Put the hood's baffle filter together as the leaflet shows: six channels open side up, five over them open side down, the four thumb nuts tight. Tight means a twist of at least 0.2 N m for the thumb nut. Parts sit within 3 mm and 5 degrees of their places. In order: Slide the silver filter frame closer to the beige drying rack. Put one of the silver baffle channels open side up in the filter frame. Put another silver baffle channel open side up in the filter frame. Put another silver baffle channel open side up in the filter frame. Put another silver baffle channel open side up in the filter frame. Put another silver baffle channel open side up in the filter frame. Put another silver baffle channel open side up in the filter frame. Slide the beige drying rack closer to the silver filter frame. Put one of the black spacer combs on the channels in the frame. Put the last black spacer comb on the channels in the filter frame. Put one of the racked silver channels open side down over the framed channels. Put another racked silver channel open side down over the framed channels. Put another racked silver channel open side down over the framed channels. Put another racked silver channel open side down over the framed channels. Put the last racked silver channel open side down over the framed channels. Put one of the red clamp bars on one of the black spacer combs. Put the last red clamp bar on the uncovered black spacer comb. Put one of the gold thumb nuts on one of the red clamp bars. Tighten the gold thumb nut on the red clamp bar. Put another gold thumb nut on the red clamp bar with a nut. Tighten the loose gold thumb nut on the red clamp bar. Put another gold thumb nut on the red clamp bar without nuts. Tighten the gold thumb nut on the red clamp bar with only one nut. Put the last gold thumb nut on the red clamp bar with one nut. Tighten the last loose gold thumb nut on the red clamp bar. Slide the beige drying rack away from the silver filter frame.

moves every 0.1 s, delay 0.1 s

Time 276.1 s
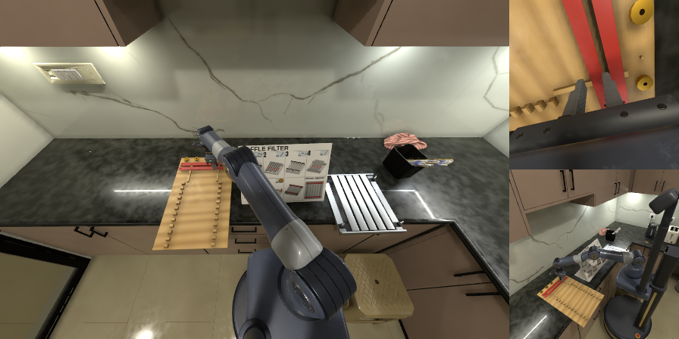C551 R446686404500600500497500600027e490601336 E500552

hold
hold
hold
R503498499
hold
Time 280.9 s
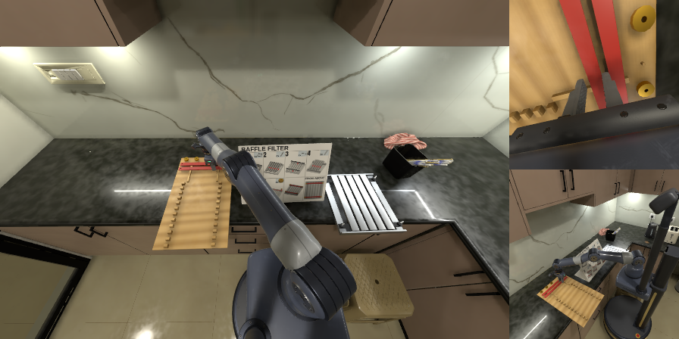C551 R444688404500600500496500600027e489605337 E500552

R500500499
R499501499
R499503499
R500503499
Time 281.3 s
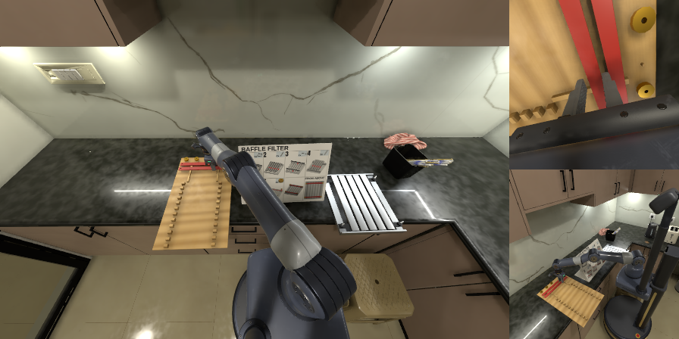C551 R443688404500600500496500600027e489606337 E500552

R500503499
R500503499
R501502499
hold
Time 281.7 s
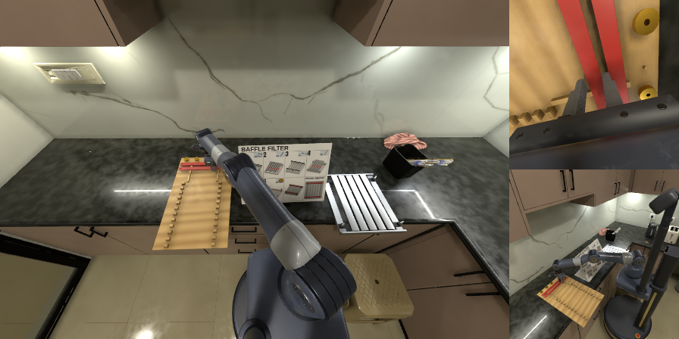C551 R443690404500600500496500600027e489609337 E500552

hold
hold
R501499499500500500473
hold
hold
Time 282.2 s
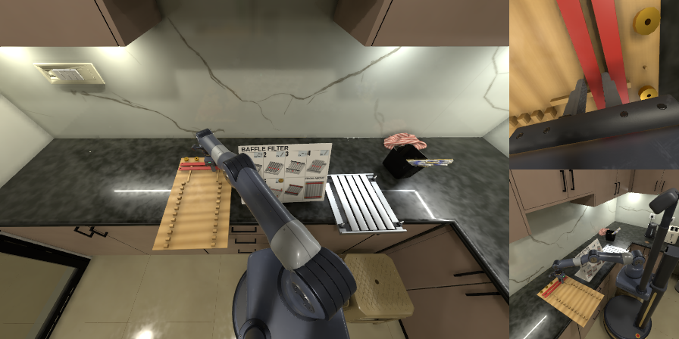C551 R443690404500600500496500600022e489609337 E500552

hold
R501494499
R501484499
R501477499
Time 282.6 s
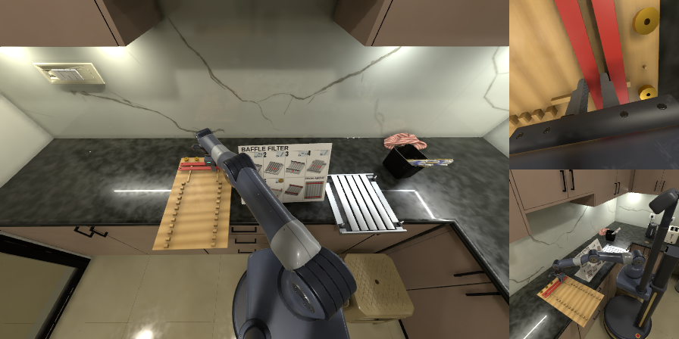C551 R443690404501600500496500600021e489608337 E500552

R501476499
R501483499
hold
R501498499500500501500
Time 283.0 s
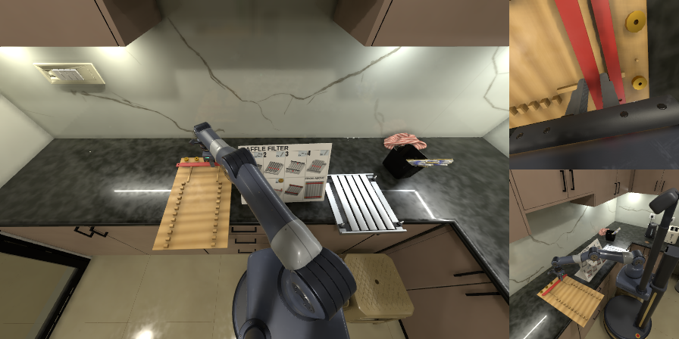C551 R443681404501600500496500600021e489602336 E500552

hold
hold
hold
R501492490
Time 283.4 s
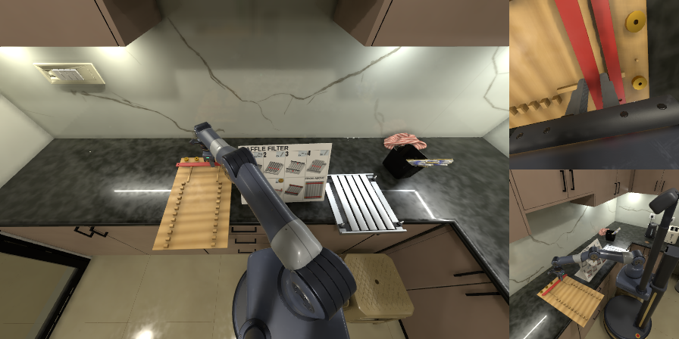C551 R443681404500600500496500600021e489601336 E500552

R502485479
R502475466
R503470457
R504468453
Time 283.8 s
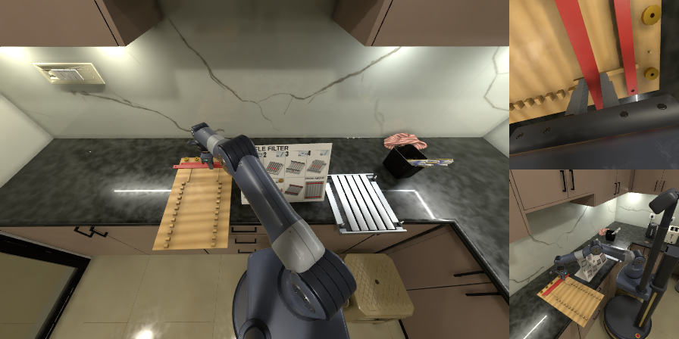C551 R444674393500600500496500600021e490585332 E500552

R505470452
R509470453
R512470454
R516471455
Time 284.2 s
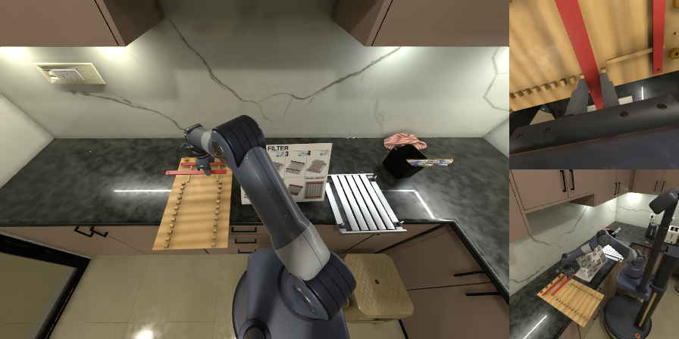C551 R447661373500600501496499600021e493561319 E500552

R520472457
R528475461
R536479468
R545485477
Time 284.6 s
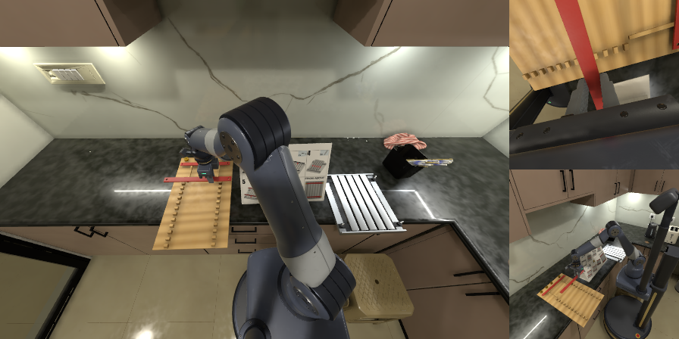C551 R456650356500600501496499600021e501544305 E500552

R553489484
R556492490
R557495495
R557497499
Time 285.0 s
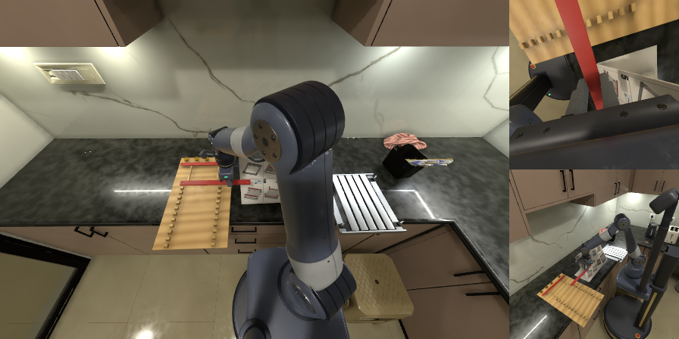C551 R479645350499600500496500600021e515534296 E500552

R557498500
R557499501
R557500502
R556500503
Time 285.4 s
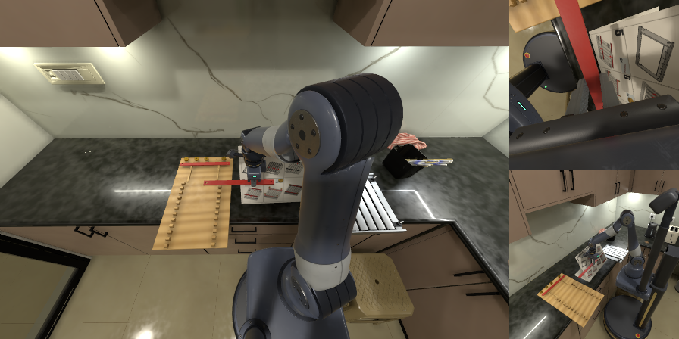C551 R503645350499600500496500600021e526530292 E500552

R556500503
R555499502
R556498503
R555498503
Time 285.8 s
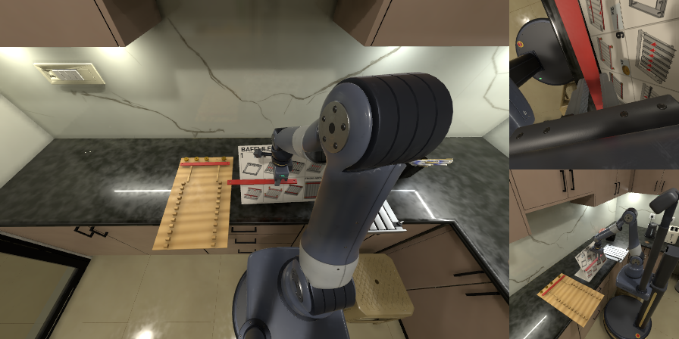C551 R527645351499600500496500600021e535528291 E500552

R555498503
R556498502
R557499502
R556500502
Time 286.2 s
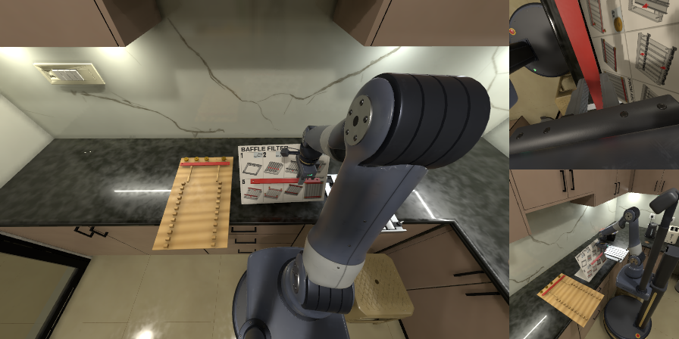C551 R551645352499600500496500600021e542528290 E500552

R557500502
R557499502
R558498502
R557498502
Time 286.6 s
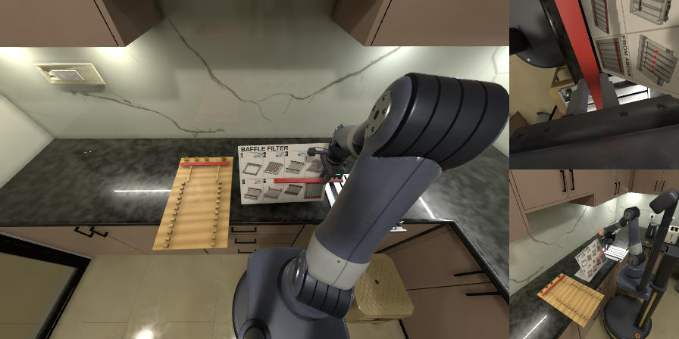C551 R572645352499600500496500600021e551530293 E500552

R556499502
R557499501
R556498501
R556499502
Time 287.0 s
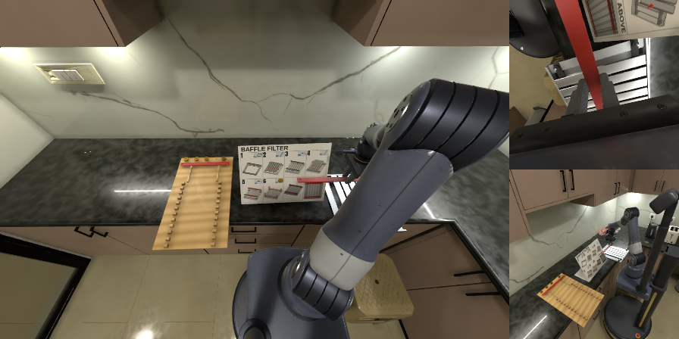C551 R600644353499600500496500600021e562533297 E500552

R554501503
R553502502
R553503502
R553506505
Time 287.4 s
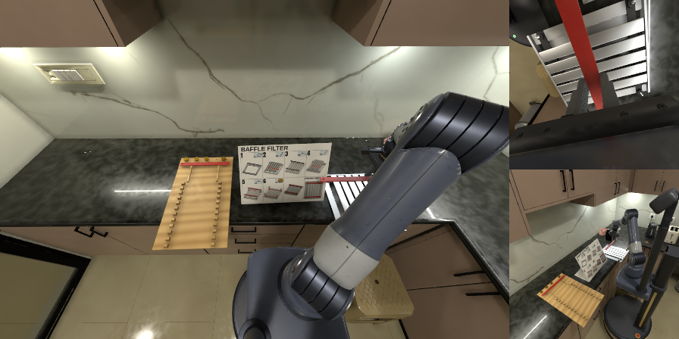C551 R623645354499600500496500600021e574540301 E500552

R553508510
R549513516
R541518522
R530526529
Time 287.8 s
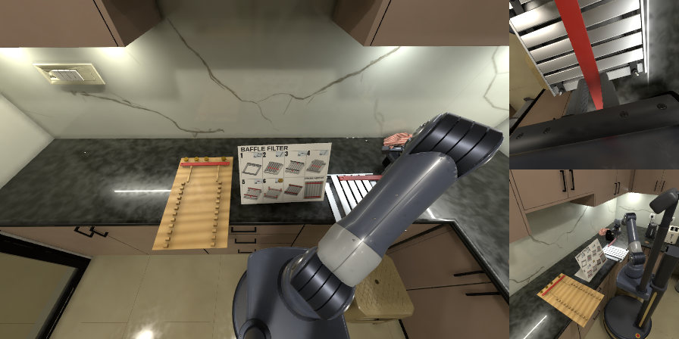C551 R645650359499600500496500600021e588552307 E500552

R519533534
R507536537
R499536539
R492534538
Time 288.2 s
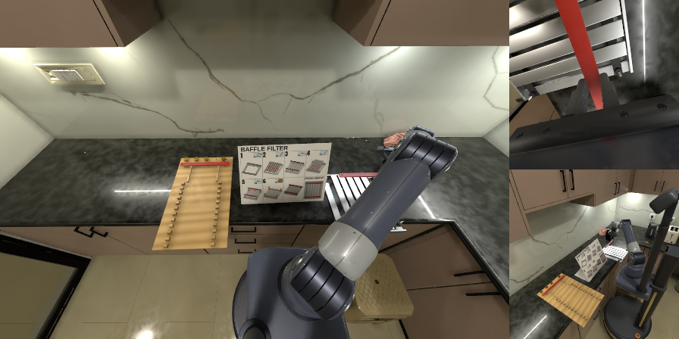C551 R653664374499600499496501600021e597572318 E500552

R488531535
R489523526
R493514516
R496505508
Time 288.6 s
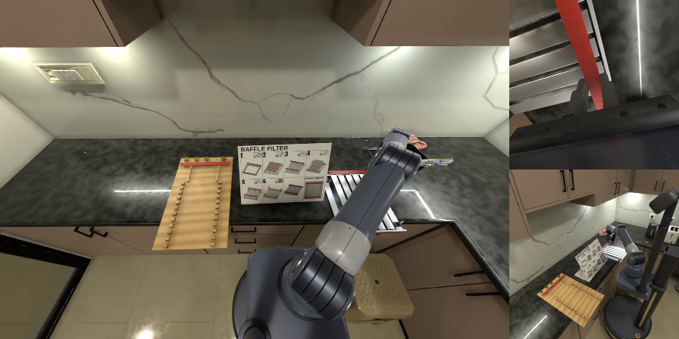C551 R649676387500600499496501600021e597589327 E500552

R498501502
hold
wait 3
R498499499
hold
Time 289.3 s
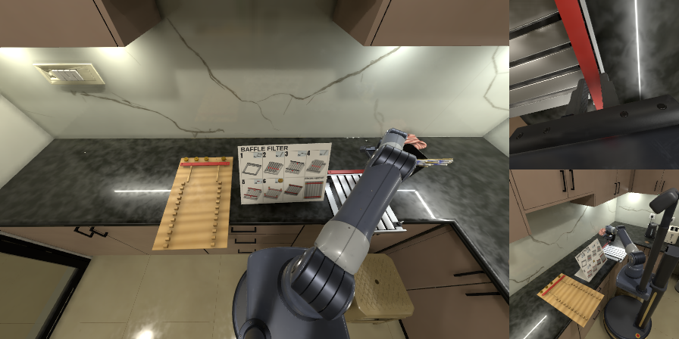C551 R649678389500600500496500600021e597591328 E500552

R498498499
hold
hold
hold
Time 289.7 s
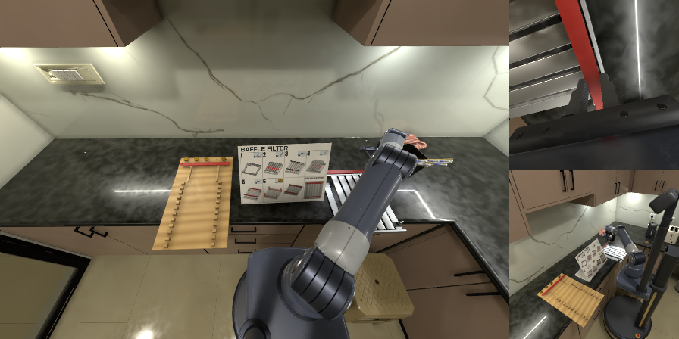C551 R648678389500600500496500600021e597591328 E500552

R495500493
R490502486
R491504487
R495506493
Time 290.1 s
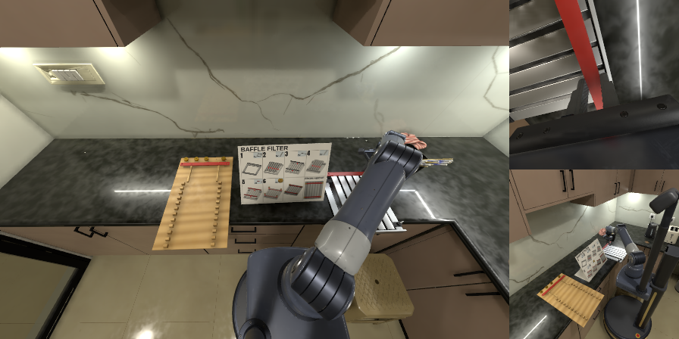C551 R646679385500600500496500600021e596586327 E500552

R497505497
hold
hold
hold
R500501499
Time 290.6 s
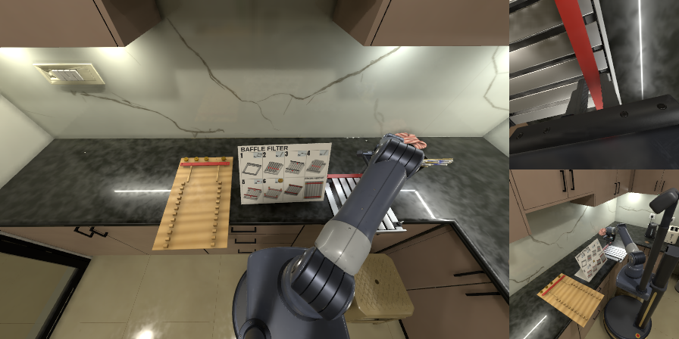C551 R645681384500600500496500600021e596585327 E500552

R499503499
R499503498500499500500
R499502498500498500500
hold
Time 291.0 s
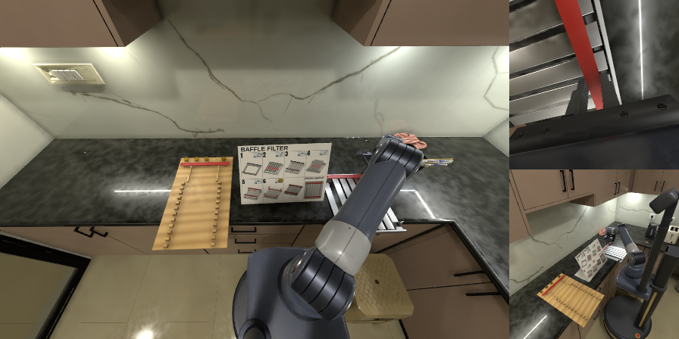C551 R645682384500600500496500600021e596585327 E500552

R499500500501502500500
R499499501
R499499501500502499500
R499499500500501500500
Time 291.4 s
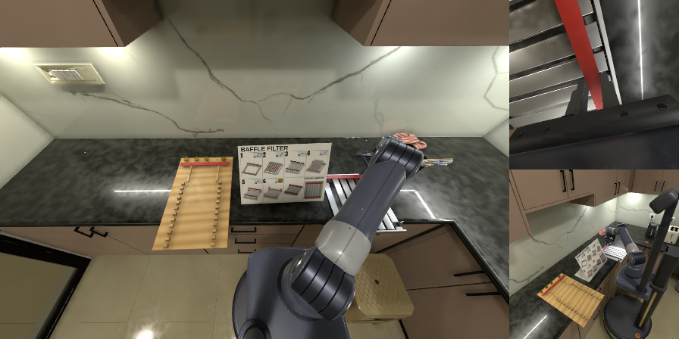C551 R645683384500600500496500600021e596586327 E500552

R500499499500500500500
R500499498
hold
R499500499
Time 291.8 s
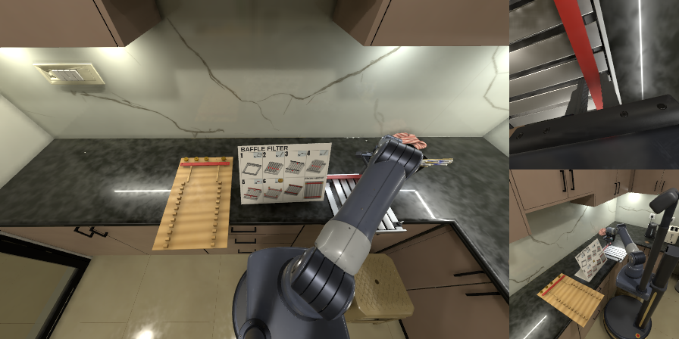C551 R645683384500600500497500600021e596586327 E500552

hold
hold
hold
R500501499
R500504499
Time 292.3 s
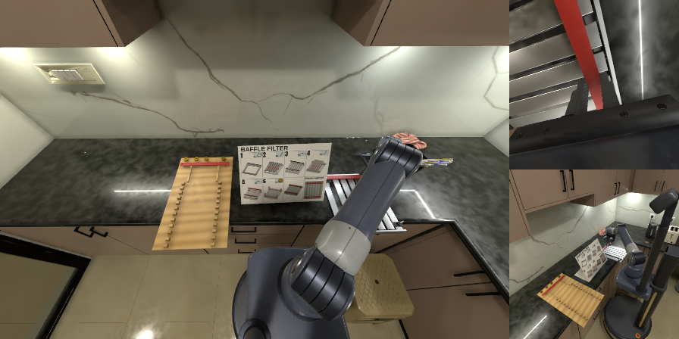C551 R645683385500600500497500600021e596586327 E500552

R500505499
R500504499
R499502499
R499501499
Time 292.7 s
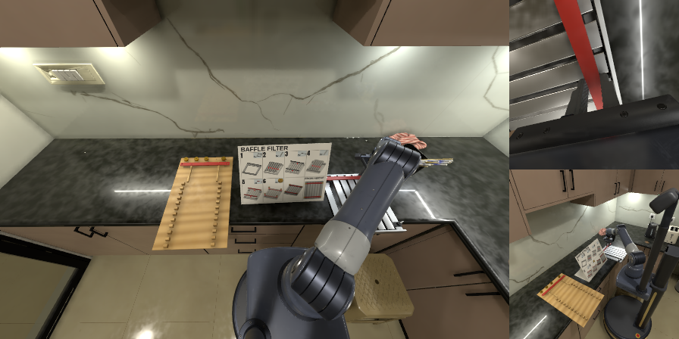C551 R645686384500600500497500600021e596588327 E500552

R499500498500498500500
R500499497500497500500
R500499498500499501500
R499499500500501501500
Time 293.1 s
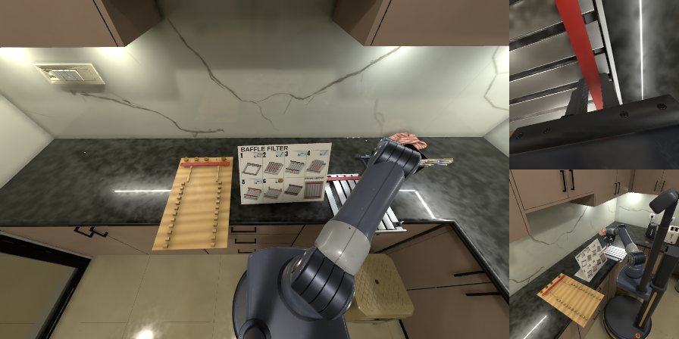C551 R645686384500600500496500600021e596588327 E500552

R499499501500502500500
R499499501500503500500
R499499500500501500500
R499498498501499500500
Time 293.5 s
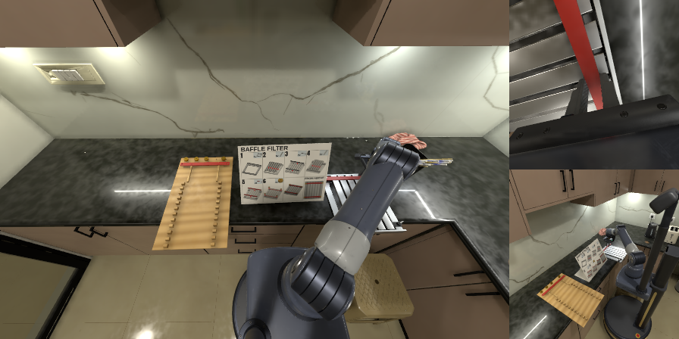C551 R645686385499600500497500600021e596589328 E500552

R499499498
R500500499500500500500
hold
hold
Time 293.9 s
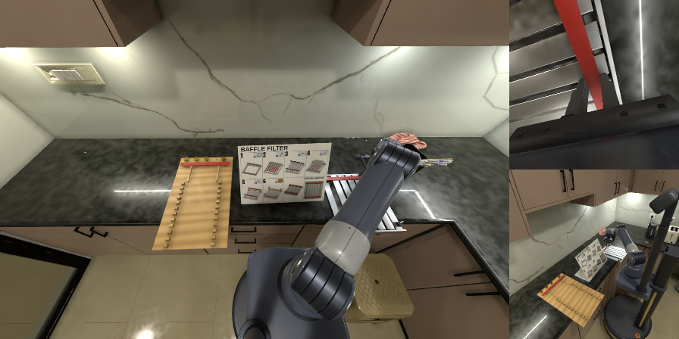C551 R645686385499600500496500600021e596588327 E500552

hold
R499499499500500500514
R499499499500500500508
hold
hold
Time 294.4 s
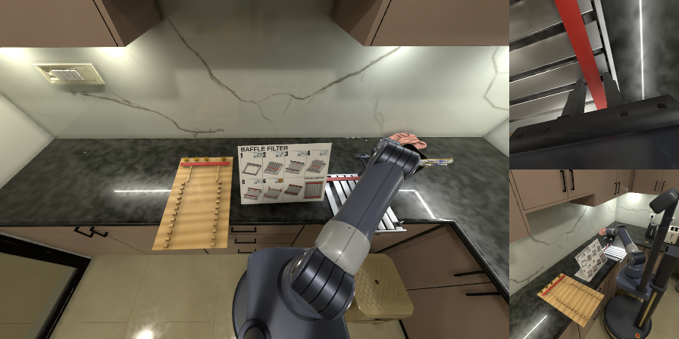C551 R645686385500600500496500600029e596588328 E500552

R499497499
R499488499
R499478500
R500475499
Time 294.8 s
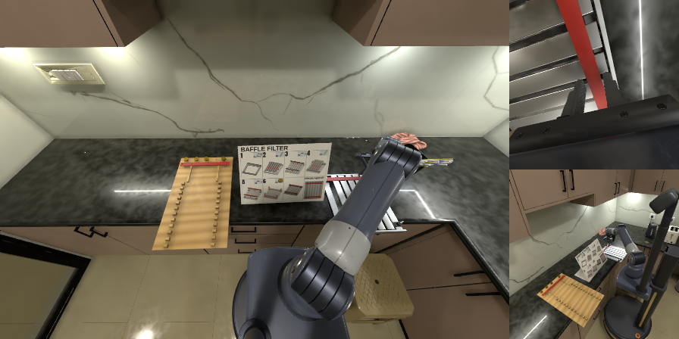C551 R645683385500600500496500600029e596587327 E500552

R500479498
R499487498
hold
hold
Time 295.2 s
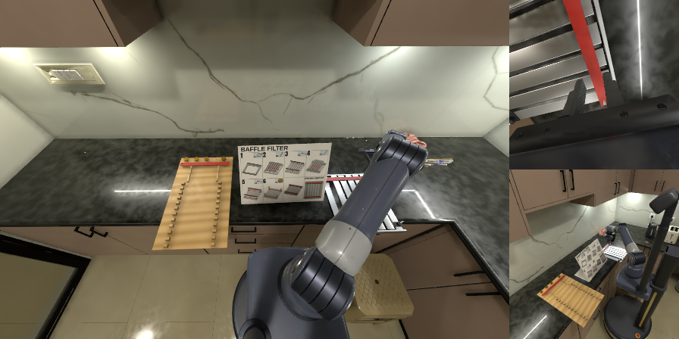C551 R645676384500600500496500600029e595582326 E500552

R500499500
hold
B500501500
B499509500
B498523500
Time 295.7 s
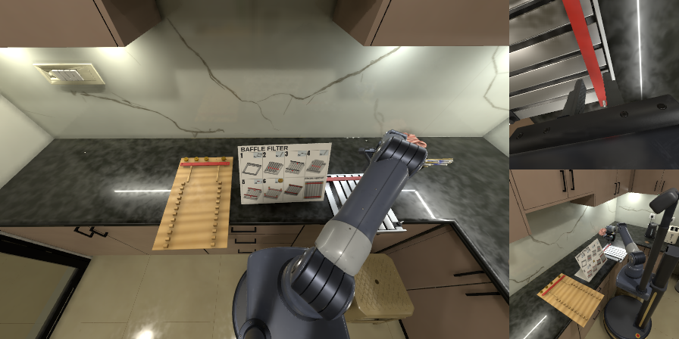C551 R645676384500600500496500600029e595582326 E500552

B497538500
B496548500
B496553499
B496552499
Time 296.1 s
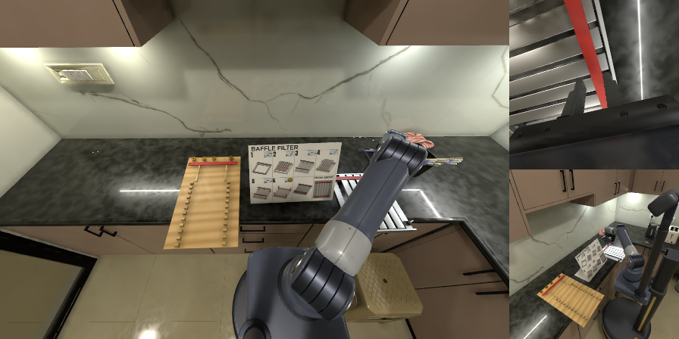C551 R644676385500600500496500600029e594582326 E500552

B496546500
B497534500
B498518500
hold
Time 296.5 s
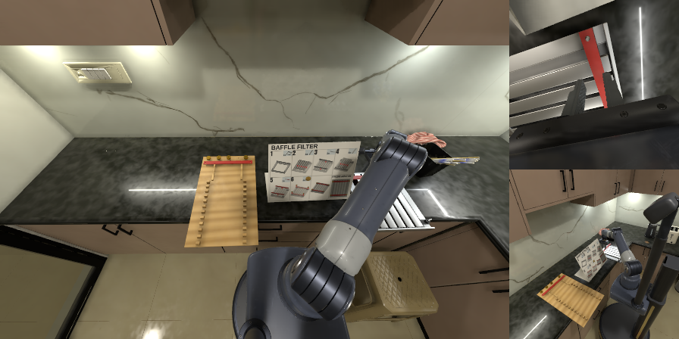C551 R646676385500600500496500600029e596582326 E500552

hold
hold
hold
hold
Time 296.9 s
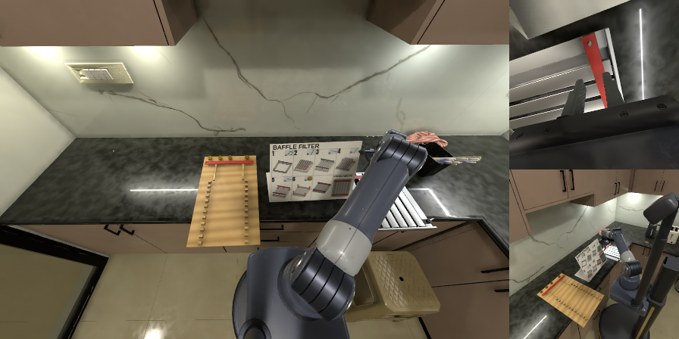C551 R645676384500600500496500600029e595582326 E500552

R501496488500500500505
R503493476
R502489462
R498487452
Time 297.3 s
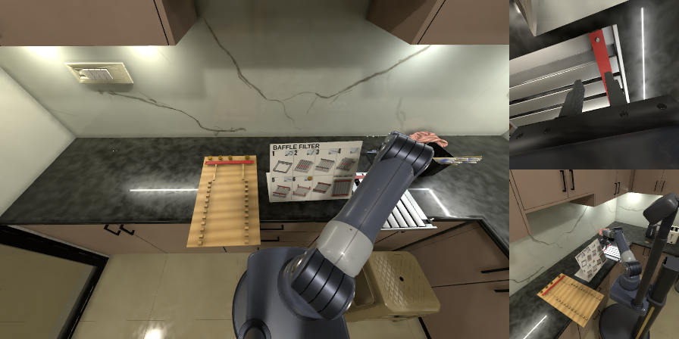C551 R646675380500600500496500600034e595578323 E500552

R491484449
R483483452
R472483457
R464485464
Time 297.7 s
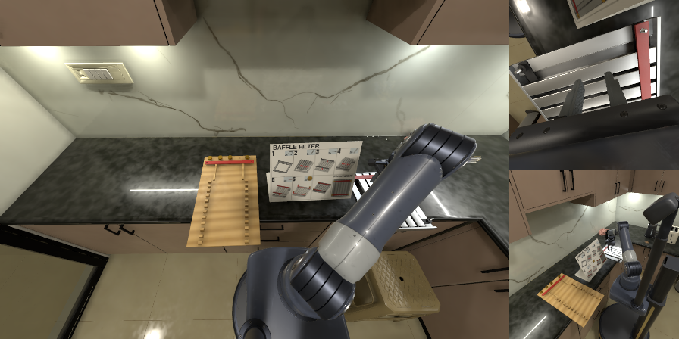C551 R642669359500600501496499600034e593560312 E500552

R456486473
R451487480
R448488487
R447489492
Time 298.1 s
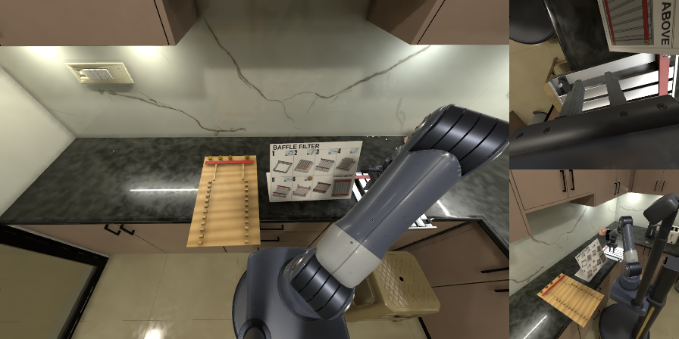C551 R624663346500600500496500600034e581545303 E500552

R447490496
R447491498
R446491500
R444490502
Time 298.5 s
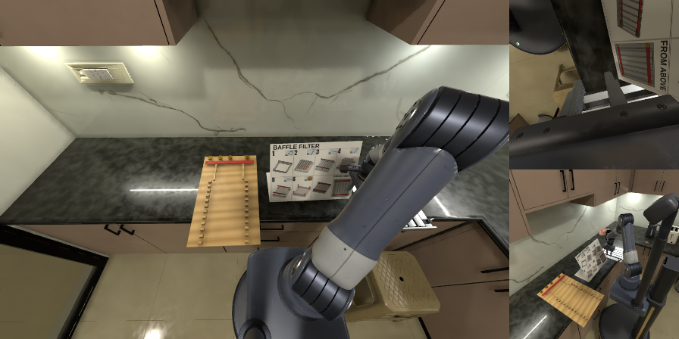C551 R604659344500600500496500600034e568536299 E500552

R445490502
R446491502
R446493504
R446494506
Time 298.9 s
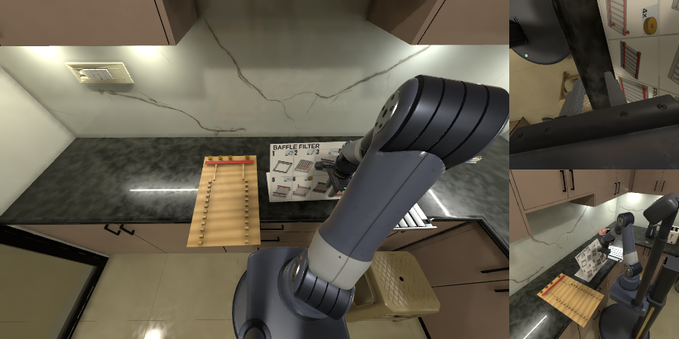C551 R577654345500600500496500600034e555531295 E500552

R447494507
R447495507
R447497508
R447499509
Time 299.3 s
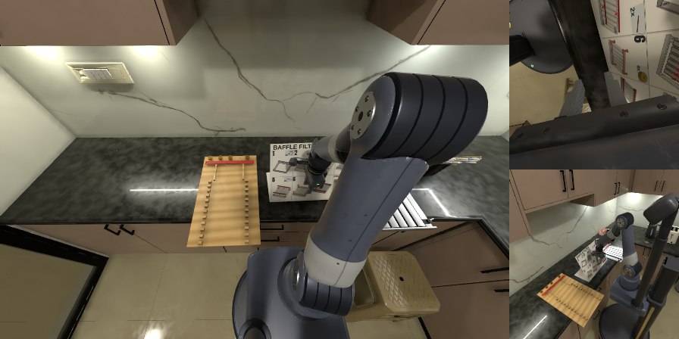C551 R554652347500600500496500600034e545529293 E500552

R447500511
R446500512
R447501513
R447502514
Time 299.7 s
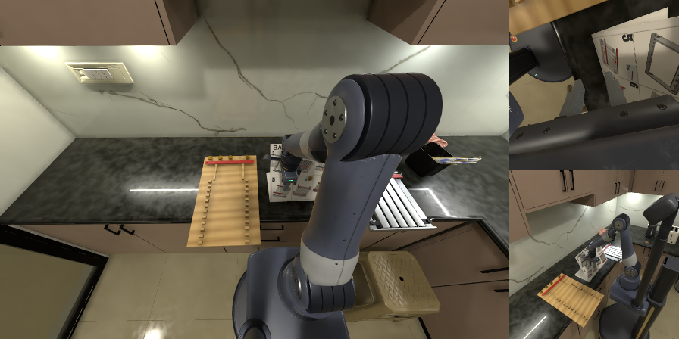C551 R530652352501600500496500600034e536530296 E500552

R448505517
R450508520
R453512524
R456515528
